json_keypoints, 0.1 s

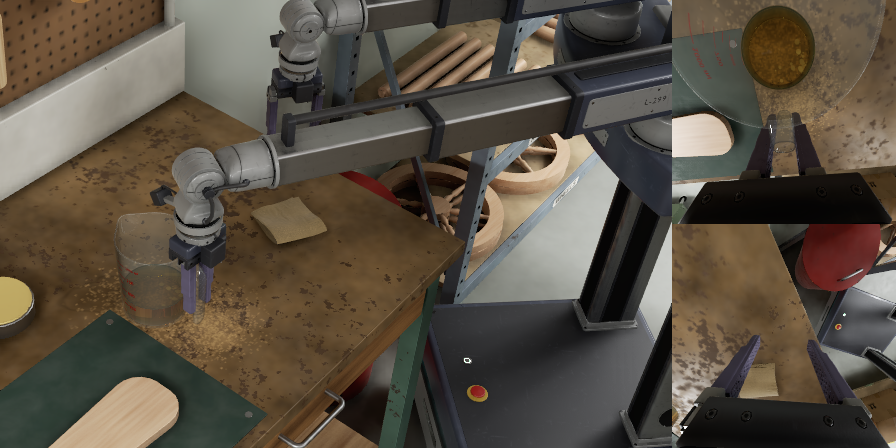R 669 0 78, 0 0 -100, -98 -22 0, 70. L 864 408 77, 0 0 -100, -73 -69 0, 22. Camera 949 1610 1287, -17 -74 -65, -98 15 9
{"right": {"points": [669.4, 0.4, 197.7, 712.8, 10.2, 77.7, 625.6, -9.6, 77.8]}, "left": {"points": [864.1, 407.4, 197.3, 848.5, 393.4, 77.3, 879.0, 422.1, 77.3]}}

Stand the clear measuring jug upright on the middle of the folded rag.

{"right": {"points": [669.4, 0.3, 198.0, 712.8, 10.2, 77.9, 625.5, -9.7, 78.1]}, "left": {"points": [864.4, 407.5, 197.7, 856.5, 400.7, 77.7, 871.2, 414.6, 77.7]}}
